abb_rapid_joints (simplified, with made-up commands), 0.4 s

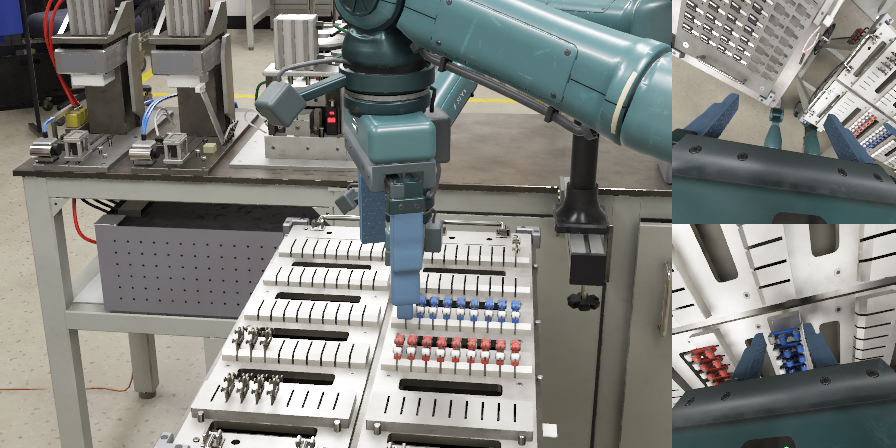R joints 93 63 -122 108 -99 62 66, 400 -320 834, 0 0 -100, -32 -95 0, 49. L joints 100 31 -81 77 -84 106 -133, 530 174 1118, 0 0 -100, 0 -100 0, 110. Torso joints 416. Base. Camera 681 889 1432, -14 -92 -37, -99 16 -2
T_ROB_R: MoveAbsJ [92.6,63.2,-121.8,108.0,-98.7,61.6,65.5], v10, fine, tool0;
T_ROB_R: g_MoveTo 48.7;
T_ROB_L: MoveAbsJ [100.5,31.2,-81.4,77.0,-84.2,105.6,-132.7], v10, fine, tool0;
T_ROB_L: g_MoveTo 110.0;
Set_torso [415.6];
Set_base [0.0,0.0,0.0];

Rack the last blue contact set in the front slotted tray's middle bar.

T_ROB_R: MoveAbsJ [94.0,64.1,-121.1,109.5,-98.2,63.4,65.7], v30, fine, tool0;
T_ROB_R: g_MoveTo 50.1;
T_ROB_L: MoveAbsJ [100.5,31.3,-81.4,77.1,-84.1,105.6,-132.6], v10, fine, tool0;
Set_base [0.0,-0.1,0.0];
